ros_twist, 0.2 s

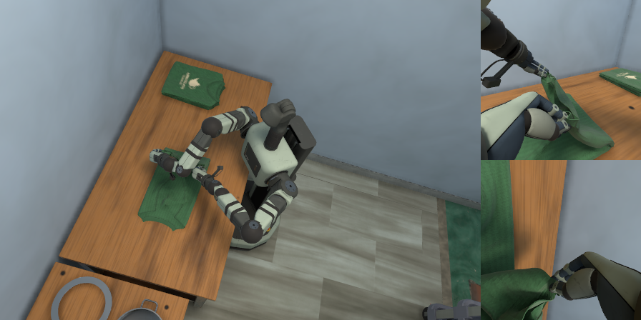R 519 -226 183, -45 -57 -69, 86 -49 -16, 0, tips 12 33 105, 18 44 106, 3 43 107, -11 39 102. L 352 -87 179, -44 -55 -71, -78 62 1, 0, tips 11 -36 104, 18 -40 105, 4 -36 103, -11 -39 103. Base. Camera 711 578 1693, -32 -37 -87, -90 41 16

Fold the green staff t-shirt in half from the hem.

right_twist: {linear: {x: -0.001, y: 0.000, z: 0.001}, angular: {x: 0.00, y: 0.00, z: 0.00}}
right_gripper: {position: 0.000}
right_thumb: {thumb_x: 0.000, thumb_y: 0.000, thumb_z: 0.000}
right_index: {index_x: 0.000, index_y: 0.000, index_z: 0.000}
right_middle: {middle_x: 0.000, middle_y: 0.000, middle_z: 0.000}
right_ring: {ring_x: 0.000, ring_y: 0.000, ring_z: 0.000}
left_twist: {linear: {x: -0.001, y: 0.000, z: 0.000}, angular: {x: 0.00, y: 0.00, z: 0.00}}
left_gripper: {position: 0.000}
left_thumb: {thumb_x: 0.000, thumb_y: 0.000, thumb_z: 0.000}
left_index: {index_x: 0.000, index_y: 0.000, index_z: 0.000}
left_middle: {middle_x: 0.000, middle_y: 0.000, middle_z: 0.000}
left_ring: {ring_x: 0.000, ring_y: 0.000, ring_z: 0.000}
cmd_vel: {linear: {x: 0.171, y: 0.217}, angular: {z: 0.01}}
